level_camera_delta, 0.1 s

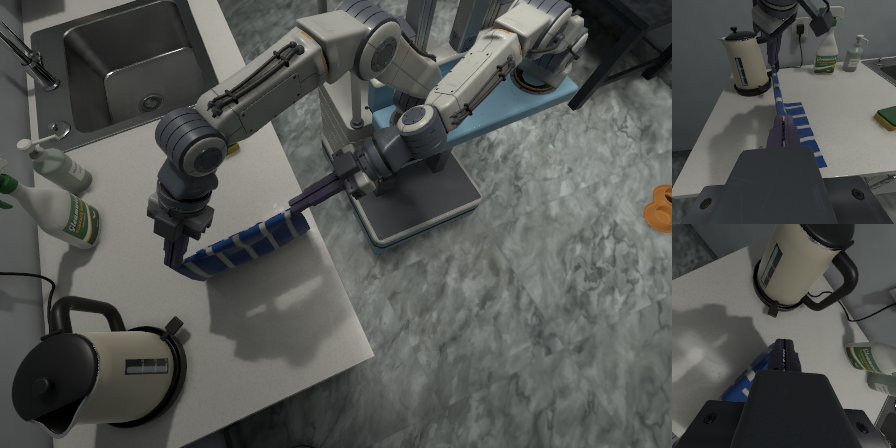R -301 535 168, -44 82 -36, -87 -30 38, 2. L -96 540 269, -86 40 -31, -35 -2 94, 2. Camera 1630, -5 92 39, 100 5 0

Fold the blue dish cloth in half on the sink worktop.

R517542463498499496503 L517542466501488496499
